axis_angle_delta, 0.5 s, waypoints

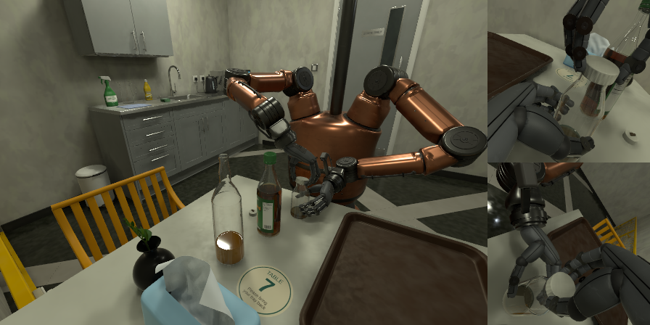R 473 47 128, 0 0 -100, -18 98 0, 30, tips 13 16 104, 18 59 106, 3 60 105, -11 53 102. L 471 44 51, 54 -77 -34, -82 -57 0, 48, tips 13 -13 104, 18 -73 105, 4 -73 105, -11 -72 102. Camera 1037 244 426, -75 -54 -39, -58 82 -3

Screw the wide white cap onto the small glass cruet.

right position: 0.0 0.0 -0.4; gripper: 1.6; thumb: 0.0 0.9 -0.2; index: -0.1 -0.7 -0.1; middle: 0.0 -0.4 -0.1; ring: 0.0 0.1 0.0
left position: -0.1 0.1 0.1; rotation: -0.40 0.71 -0.58 0.1; gripper: 3.3; thumb: 0.0 -1.3 -0.2; index: 0.0 0.9 0.0; middle: 0.0 0.5 -0.1; ring: 0.0 0.3 0.0
